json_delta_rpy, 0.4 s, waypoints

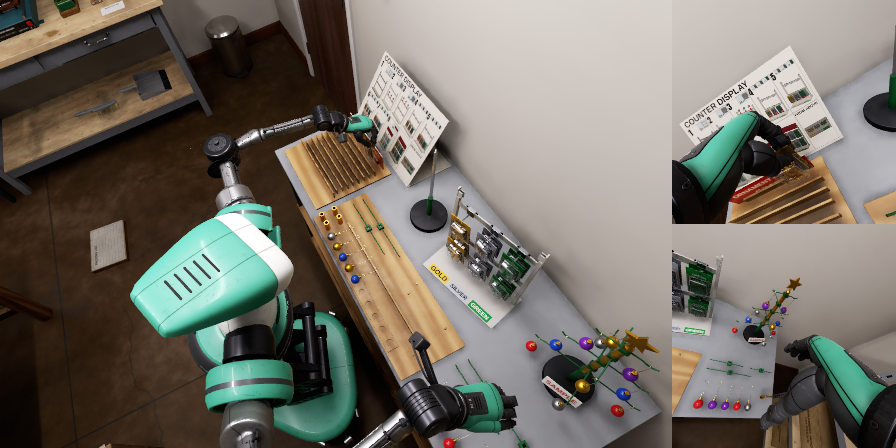R 506 -309 434, 0 0 -100, 100 0 0, 96, tips 15 -12 123, 21 106 124, 4 106 125, -13 107 122, -28 104 102. L 444 574 182, 22 -6 -97, -93 -32 -19, 0, tips 15 -42 124, 23 -53 125, 6 -53 125, -10 -42 56, -22 -42 51. Base. Camera 354 -392 1301, -5 51 -86, 98 -12 -13

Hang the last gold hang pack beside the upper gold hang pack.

{"right": {"position": {"x": 0.2, "y": -0.3, "z": -0.3}}, "left": {"position": {"x": 35.6, "y": -143.0, "z": 52.4}, "rotation": {"roll": 1.3, "pitch": -1.5, "yaw": 2.6}, "thumb": {"thumb_x": 1.3, "thumb_y": -13.4, "thumb_z": -5.3}, "index": {"index_x": -1.5, "index_y": 6.8, "index_z": -2.7}, "middle": {"middle_x": -0.4, "middle_y": 5.4, "middle_z": -2.6}, "ring": {"ring_x": -0.1, "ring_y": -0.2, "ring_z": -0.1}, "little": {"little_x": 0.4, "little_y": 0.0, "little_z": -0.2}}}
